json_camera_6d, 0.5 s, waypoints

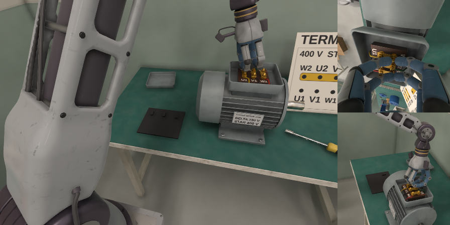R 266 -142 574, 31 82 48, 12 -53 84, 5, tips 19 -11 131, 18 10 130, -18 6 129, -18 -6 129. Base. Camera 535, -7 -73 -68
{"arm": {"position": [0.266, -0.142, 0.574], "rotation": [-0.942, 0.203, 0.267, 0.123, -0.532, 0.838], "gripper": 0.005, "thumb": [0.019, -0.011, 0.131], "index": [0.018, 0.010, 0.130], "middle": [-0.018, 0.006, 0.129], "ring": [-0.018, -0.006, 0.129]}, "base": [0.000, 0.000, 0.000]}

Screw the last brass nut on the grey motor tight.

{"arm": {"position": [0.264, -0.137, 0.569], "rotation": [-0.854, -0.032, 0.520, 0.470, -0.475, 0.744], "gripper": 0.000, "thumb": [0.019, -0.007, 0.128], "index": [0.018, 0.004, 0.127], "middle": [-0.018, 0.004, 0.127], "ring": [-0.018, -0.003, 0.127]}, "base": [0.000, 0.000, 0.000]}
